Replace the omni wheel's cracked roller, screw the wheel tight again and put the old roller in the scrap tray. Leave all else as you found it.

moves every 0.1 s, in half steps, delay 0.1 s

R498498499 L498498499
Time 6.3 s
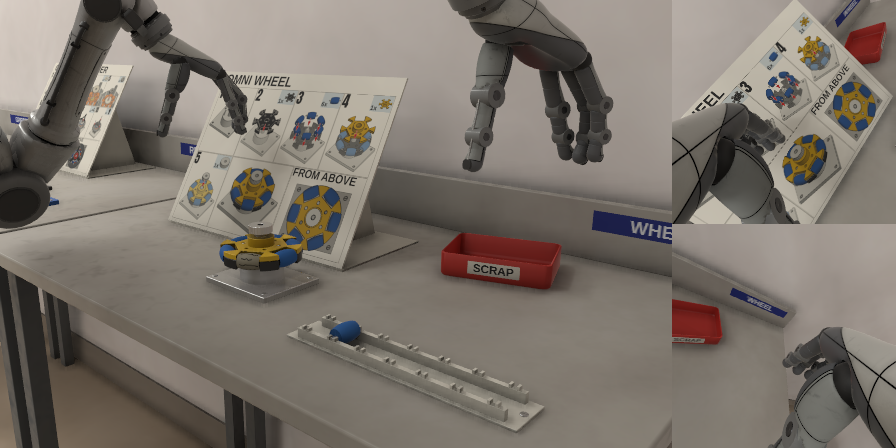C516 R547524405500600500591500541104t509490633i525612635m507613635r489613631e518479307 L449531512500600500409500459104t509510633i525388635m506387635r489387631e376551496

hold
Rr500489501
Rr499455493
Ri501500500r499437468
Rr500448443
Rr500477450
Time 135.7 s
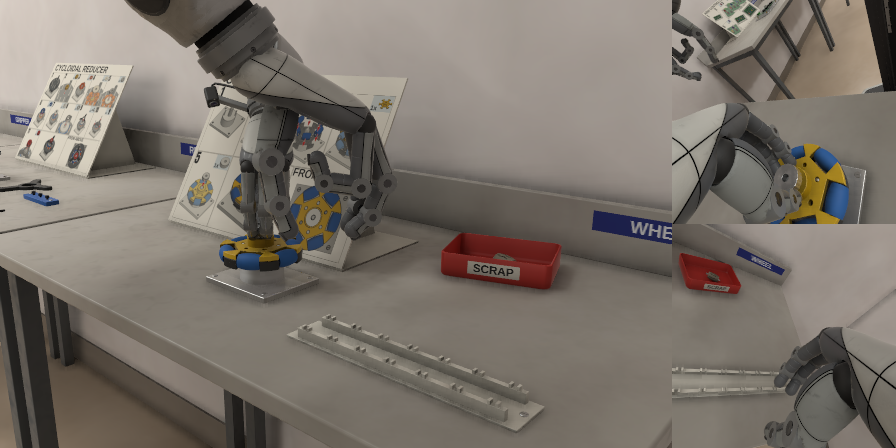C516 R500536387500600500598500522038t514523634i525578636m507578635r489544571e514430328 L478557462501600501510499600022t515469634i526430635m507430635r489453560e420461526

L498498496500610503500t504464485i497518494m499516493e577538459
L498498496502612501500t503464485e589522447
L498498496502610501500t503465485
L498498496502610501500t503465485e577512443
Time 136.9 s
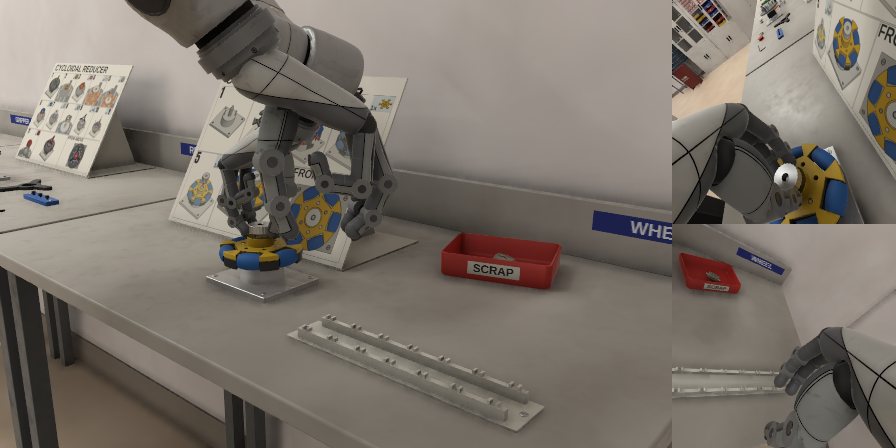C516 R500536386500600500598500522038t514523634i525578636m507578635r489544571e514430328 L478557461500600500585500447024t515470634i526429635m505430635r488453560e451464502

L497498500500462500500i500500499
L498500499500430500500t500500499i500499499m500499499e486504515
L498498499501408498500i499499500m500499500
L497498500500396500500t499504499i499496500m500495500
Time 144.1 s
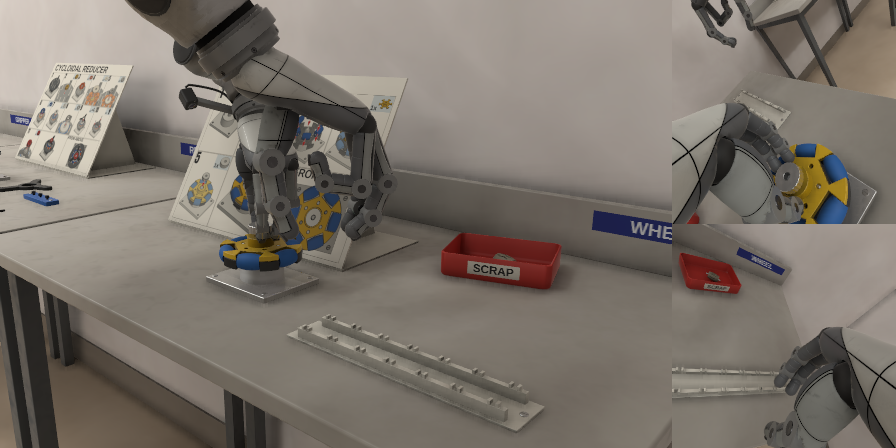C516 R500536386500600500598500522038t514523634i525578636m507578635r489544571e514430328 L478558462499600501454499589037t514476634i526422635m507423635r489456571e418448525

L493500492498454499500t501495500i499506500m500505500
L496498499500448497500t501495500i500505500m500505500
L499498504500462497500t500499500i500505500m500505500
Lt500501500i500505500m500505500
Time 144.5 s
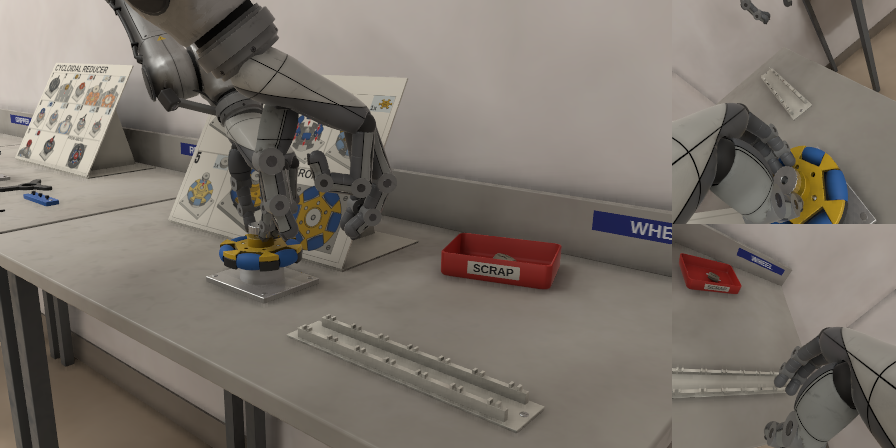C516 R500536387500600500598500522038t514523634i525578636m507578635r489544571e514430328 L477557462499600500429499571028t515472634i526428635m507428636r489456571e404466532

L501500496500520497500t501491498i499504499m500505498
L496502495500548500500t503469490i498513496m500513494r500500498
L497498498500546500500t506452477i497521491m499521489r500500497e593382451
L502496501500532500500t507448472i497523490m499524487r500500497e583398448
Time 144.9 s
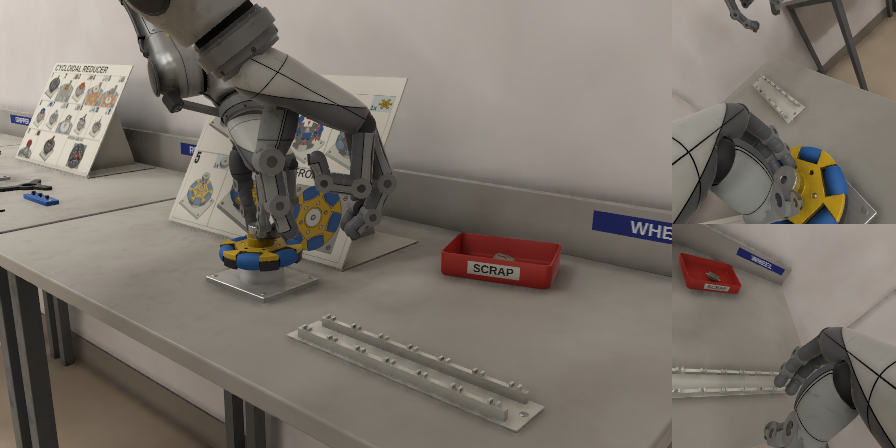C516 R500536387500600500598500522038t514523634i525578636m507578635r489544571e514430328 L477558461500600499447500585023t515470634i525432635m506430635r489456569e413453528

L502496501503524500500t507449473i497524490m499526487r500500497e571430451
L500496497503522500500t507450473m499527486r500500497
L499496494502524501500t506453475m498527486r500500497
L500496497502524501500t505458480i495519492m500521489r500499497
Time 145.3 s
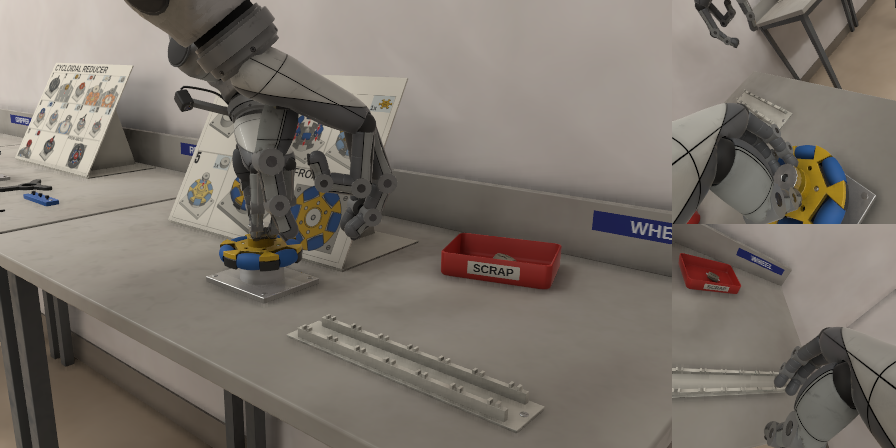C516 R500536386500600500598500522038t514523634i525578636m507578635r489544571e514430328 L477558462500600500461500592021t515469634i528433634m503431635r489456565e419447524

L501496498502524501500t504465485i495514495m502517492r500499497
L502498497502524501500t502473490i496511496m503513494r500499497
L501498496502524501500t501482495i497508498m501510496r500499497
L501498496500530500500t501482494i497509497m501511495r500499497
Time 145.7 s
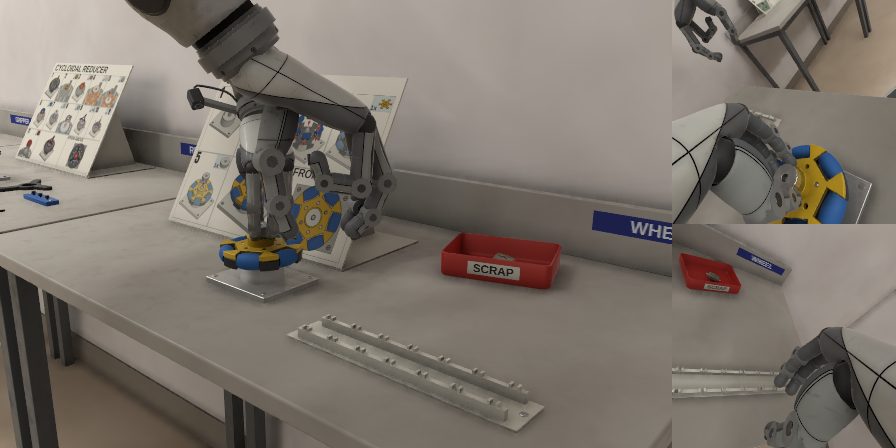C516 R500536387500600500598500522038t514523634i525578636m507578635r489544571e514430328 L478558462500600500476500597023t515469634i527430635m505430635r489455561e417454526

L500498497500544500500t501478493i497512497m501513495
L498498496500554500500t502471490i497514495m501515493r500499499e530536490
L501498496502556501500t504461483i497520492m500520490
L501496496502558501500t505457480i497523491m500523489
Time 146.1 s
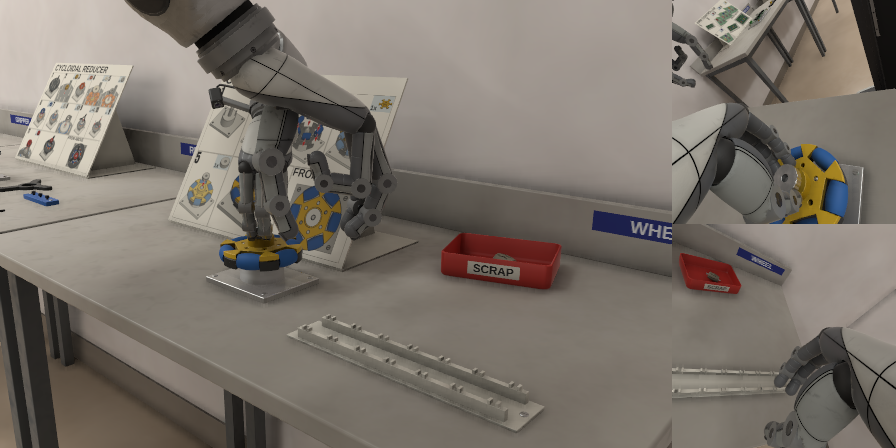C516 R500536387500600500598500522038t514523634i525578636m507578635r489544571e514430328 L478558462501600500509500600023t515470634i525430635m506430635r489454559e421460525

L498496496502558501500t505455477i497524490m500523488
L495498496500558503500t505454477i497526490m499523488e547520475
L491498498500558503500t504457479i497524490m498520489
L493498500502558501500t503460482i497523492m500517492
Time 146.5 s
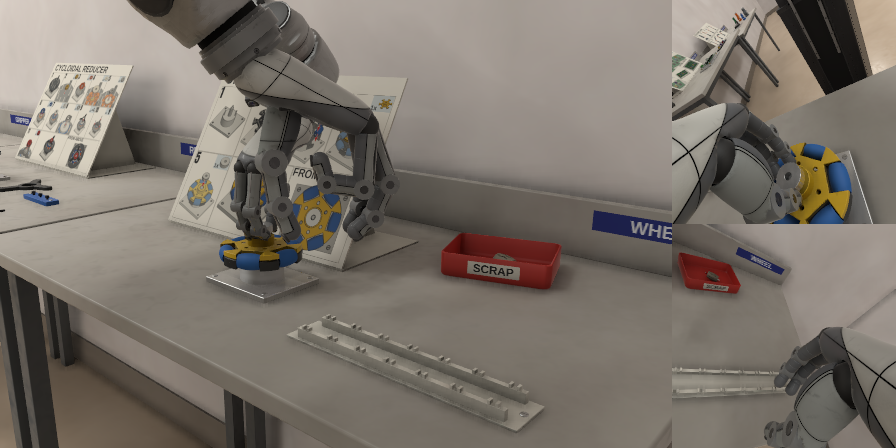C516 R500536386500600500598500522038t514523634i525578636m507578635r489544571e514430328 L478558462500600500548500588019t515468634i527429635m503437633r489453559e429464521

L494498498502558501500t502465485i496519493m503509495e546510470
L494498498502558501500t501470488i496517494m503508496
L490498503502558501500t500474491i496516495m502504498
L489498504502548501500t499478493i497515496m502501500
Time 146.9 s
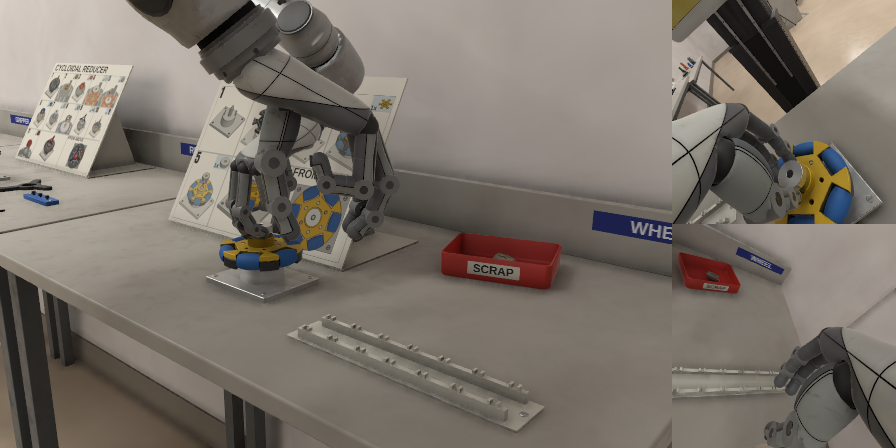C516 R501536386500600500598500522038t514523634i525578636m507578635r489544571e514430328 L479558460500600500578500562018t516467633i526427636m505438633r489453559e437466516

L488498506502530501500t499479493i497518494m501500500
Lt499478493
Lt499478493
Lt499474491i498519494m501503499
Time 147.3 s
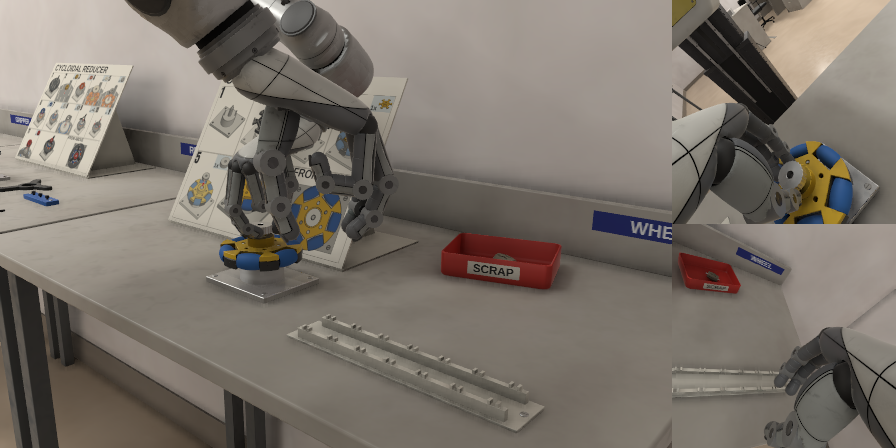C516 R500536386500600500598500522038t514523634i525578636m507578635r489544571e514430328 L479558460500600500585500552019t516468634i525428635m506437633r489453559e439467514

Lt500470489i498521493m501505498
Lt500468487i498522492m500506497
Lt500482495i499512497m500503499
Lt500499500i500501500m499500500
Lt500501500i500499500m500499500
Lm500499500
L494500505500502500500t500500499i500499500m501499500
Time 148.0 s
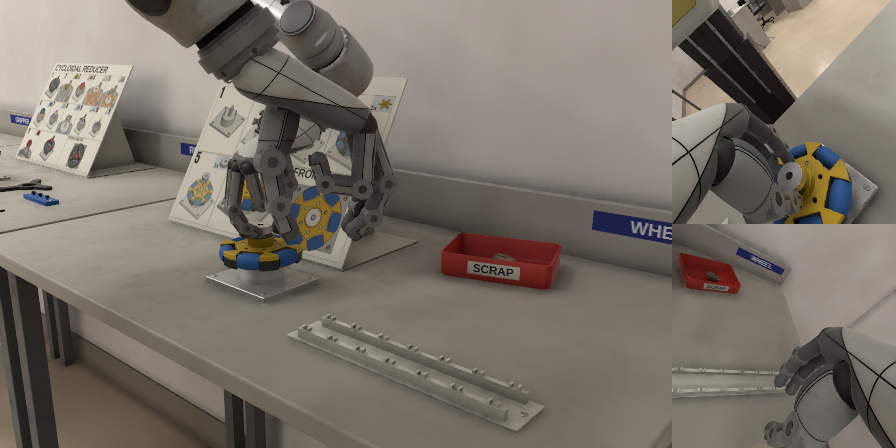C516 R500536386500600500598500522038t514523634i525578636m507578635r489544571e514430328 L478557461500600500585500552024t515471634i525426636m505435633r489453559e439466514

L494500505i500499500m501499500
Lt499503500i500495500m501495500
Lt499507500i500493500m501487501r500502505
Lt499507500i501495500m502485501r500503508
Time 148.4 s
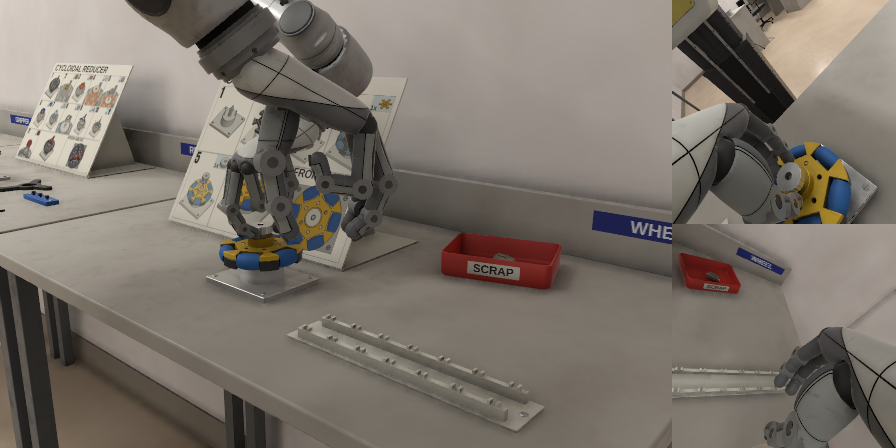C516 R500536386500600500598500522038t514523634i525578636m507578635r489544571e514430328 L478558461500600500586500551033t515474634i525422636m506428634r489454561e439467514

Lt499504500i501499500r500502508
Lm500498501r500501506
Lt500499501i500502500r500500504
L498488499
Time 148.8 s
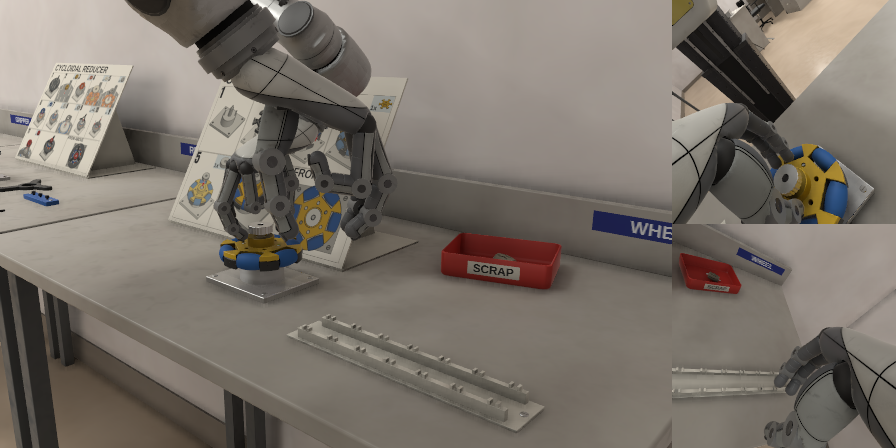C516 R500536387500600500598500522038t514523634i525578636m507578635r489544571e514430328 L478558462500600500586500551041t514478634i526421636m507420635r489457570e439467514

L498470499t500499500m500501500e502478497
L493446502500496500500
L487422510500488500500
L470418525500474500500t500503500i500497500m500498500
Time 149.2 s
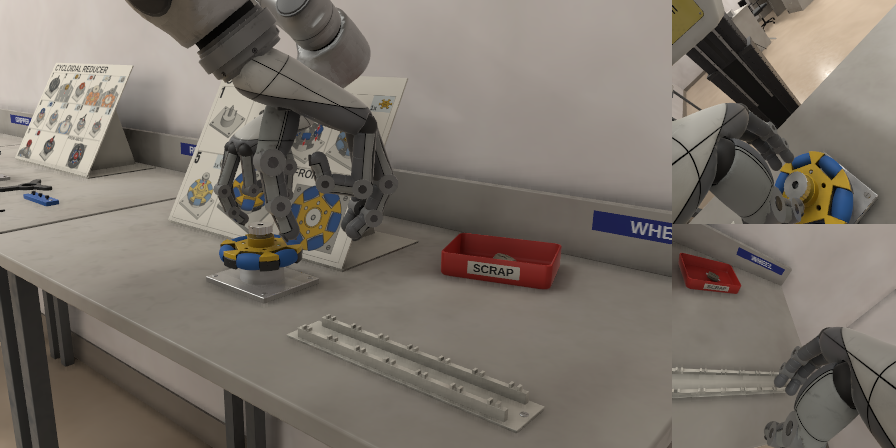C516 R500536386500600500598500522038t514523634i525578636m507578635r489544571e514430328 L477548462500600500584500554040t514477634i525422636m507421635r489456571e436459516

L449434544500452500500t499506500i500494500m500494500e411454550
L433452557499436502500t499509500i500491500m500491500e383454556
L428462563499430502500t498510500i500490500m500490500
L428466563499432502500t498509500i500491500m500491500
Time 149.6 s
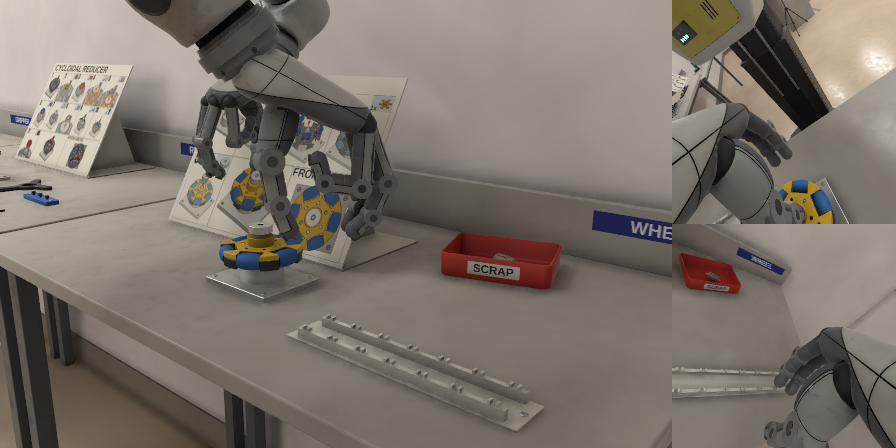C516 R500536387500600500598500522038t514523634i525578636m507578635r489544571e514430328 L465536473500600500555500583057t513486634i525412636m507412635r489456571e412449527

L432468559499436502500i500494500
L442472549500444500500
L456478537500458500500
L473486522499474502500
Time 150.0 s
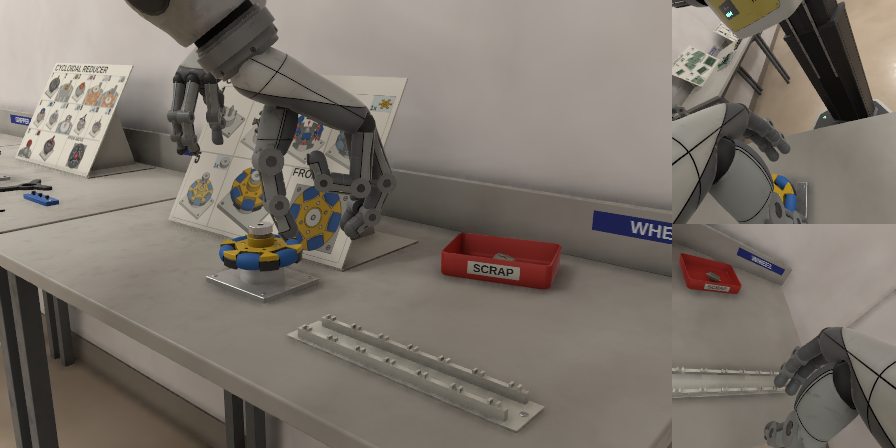C516 R500536387500600500598500522038t514523634i525578636m507578635r489544571e514430328 L453531484501600500518500598069t512491634i526407636m507406635r489456571e386445533

L488494509
hold
hold
hold
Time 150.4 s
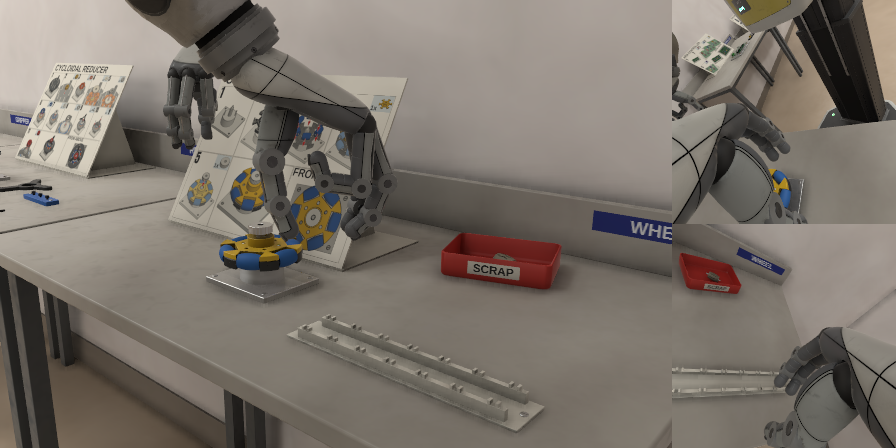C516 R500536387500600500598500522038t514523634i525578636m507578635r489544571e514430328 L452530486500600499513501599069t512491634i526407636m507406635r489456571e383445533

hold
hold
L498496496
hold
hold
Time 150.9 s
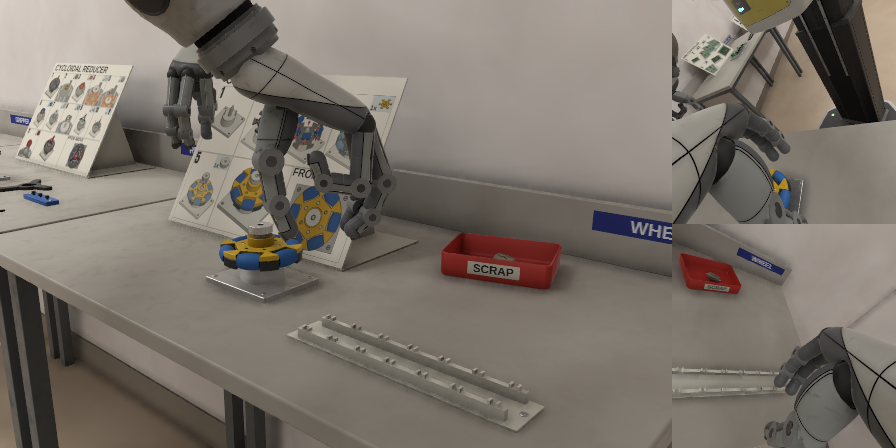C516 R500536387500600500598500522038t514523634i525578636m507578635r489544571e514430328 L452530486500600500514501599069t512491634i526407636m507406635r489456571e383445533

L500498497
hold
hold
hold
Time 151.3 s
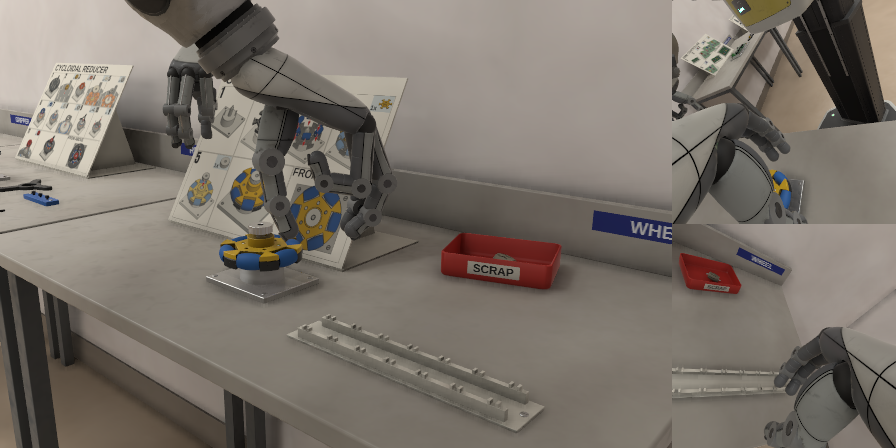C516 R500536387500600500598500522038t514523634i525578636m507578635r489544571e514430328 L452530485500600500514501599069t512491634i526407636m507406635r489456571e383445533

hold
hold
hold
hold
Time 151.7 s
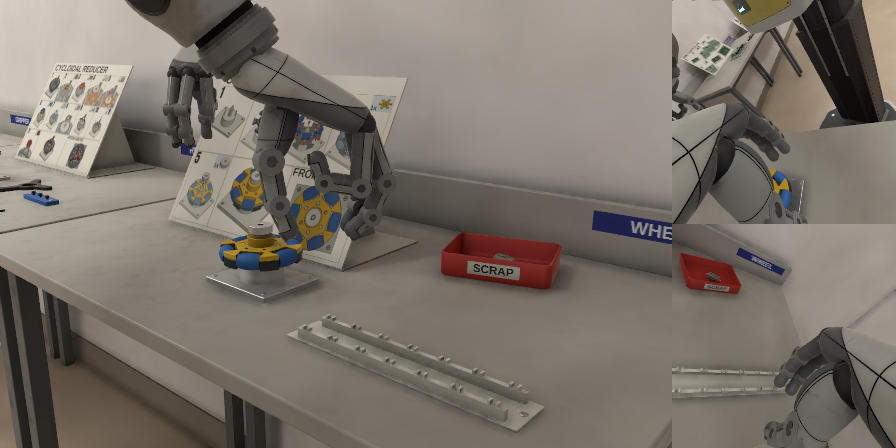C516 R500536387500600500598500522038t514523634i525578636m507578635r489544571e514430328 L452530485500600500514501599069t512491634i526407636m507406635r489456571e383445533

done
